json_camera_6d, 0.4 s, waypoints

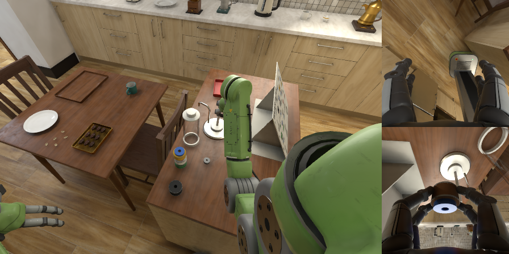R 167 -62 816, 12 20 97, -97 -19 16, 40, tips 19 -28 146, 18 28 146, -18 28 146, -18 -29 146. L -452 292 530, 0 64 77, 88 -36 30, 126, tips 18 74 147, 18 -74 147, -18 -74 147, -18 74 147. Base. Head -28 50. Camera 796, 0 -64 -77
{"right": {"position": [0.167, -0.062, 0.816], "rotation": [-0.220, 0.961, -0.169, -0.968, -0.195, 0.157], "gripper": 0.040, "thumb": [0.019, -0.028, 0.146], "index": [0.018, 0.028, 0.146], "middle": [-0.018, 0.028, 0.146], "ring": [-0.018, -0.029, 0.146]}, "left": {"position": [-0.452, 0.292, 0.530], "rotation": [-0.470, -0.676, 0.568, 0.883, -0.359, 0.303], "gripper": 0.126, "thumb": [0.018, 0.074, 0.147], "index": [0.018, -0.074, 0.147], "middle": [-0.018, -0.074, 0.147], "ring": [-0.018, 0.074, 0.147]}, "base": [0.000, 0.000, 0.000], "head": [-0.489, 0.871]}

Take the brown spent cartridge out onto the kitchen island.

{"right": {"position": [0.182, 0.018, 0.848], "rotation": [-0.559, 0.826, -0.078, -0.773, -0.484, 0.411], "gripper": 0.025, "thumb": [0.018, -0.016, 0.142], "index": [0.018, 0.009, 0.140], "middle": [-0.018, 0.010, 0.141], "ring": [-0.018, -0.010, 0.141]}, "left": {"position": [-0.452, 0.292, 0.530], "rotation": [-0.470, -0.676, 0.568, 0.883, -0.359, 0.303], "gripper": 0.126, "thumb": [0.018, 0.074, 0.147], "index": [0.018, -0.074, 0.147], "middle": [-0.018, -0.074, 0.147], "ring": [-0.018, 0.074, 0.147]}, "base": [0.000, 0.000, 0.000], "head": [-0.487, 0.871]}
